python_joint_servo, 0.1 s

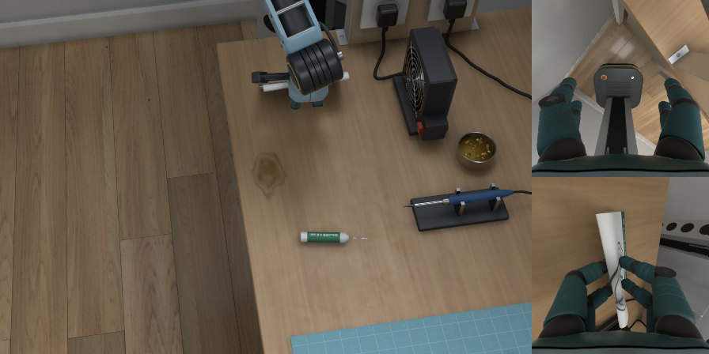R joints 0 54 -15 53 -100 91 21, 238 -489 53, -37 43 -82, -54 62 57, 0, tips 19 -9 128, 19 5 127, -19 8 129, -19 -6 128. L joints 4 -8 -40 90 -3 -99 130, 348 -17 101, 0 0 -100, 0 -100 0, 112, tips 19 66 131, 19 -66 131, -19 -66 131, -19 66 131. Torso joints 832. Camera 732 -1248 1121, -33 44 -83, 80 60 -1
right.servo_j([0.004, 0.942, -0.268, 0.930, -1.746, 1.580, 0.362])
right.gripper.move(0.000)
right.move_thumb(0.019, -0.009, 0.128)
right.move_index(0.019, 0.005, 0.127)
right.move_middle(-0.019, 0.008, 0.129)
right.move_ring(-0.019, -0.006, 0.128)
left.servo_j([0.078, -0.139, -0.691, 1.573, -0.058, -1.721, 2.263])
left.gripper.move(0.112)
left.move_thumb(0.019, 0.066, 0.131)
left.move_index(0.019, -0.066, 0.131)
left.move_middle(-0.019, -0.066, 0.131)
left.move_ring(-0.019, 0.066, 0.131)
torso.move(0.832)

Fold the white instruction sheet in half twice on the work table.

right.servo_j([0.026, 0.927, -0.286, 0.901, -1.776, 1.539, 0.346])
right.move_thumb(0.019, 0.008, 0.118)
right.move_index(0.019, -0.019, 0.111)
right.move_middle(-0.019, -0.019, 0.111)
right.move_ring(-0.019, 0.020, 0.110)
left.servo_j([0.077, -0.138, -0.691, 1.575, -0.058, -1.722, 2.263])
